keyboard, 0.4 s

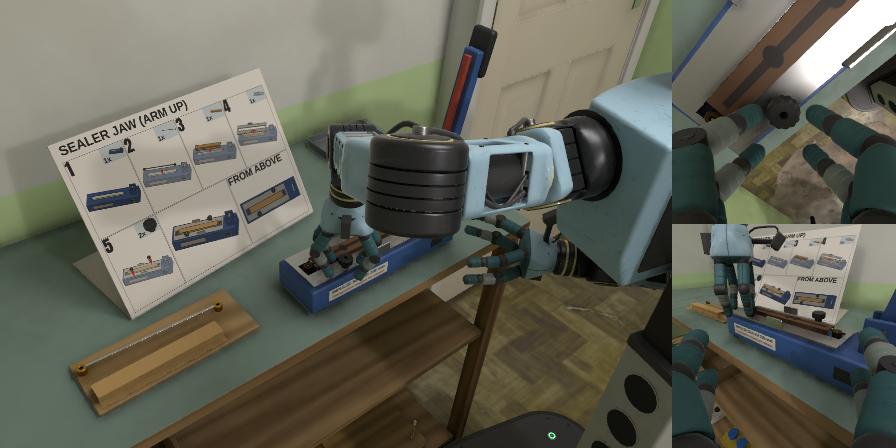R 260 665 802, -98 2 18, 18 -1 98, 112, tips 19 -66 131, 19 66 131, -19 66 131, -19 -66 131. L 41 671 754, 0 100 0, 99 0 -10, 32, tips 19 24 131, 19 -24 131, -19 -24 131, -19 24 131. Base. Camera 757, 2 62 79, 100 -4 0

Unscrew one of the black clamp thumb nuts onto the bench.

L> a10 r1 w7 e36
